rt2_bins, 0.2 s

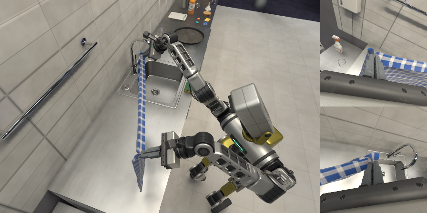R 366 -587 492, 32 -63 -71, -49 -75 44, 3. L 603 -61 489, 76 -44 -47, -47 -88 6, 3. Camera 699 195 1096, -31 -54 -78, -89 46 3

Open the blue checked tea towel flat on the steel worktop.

0 128 128 128 128 128 128 255 128 128 128 128 128 128 255
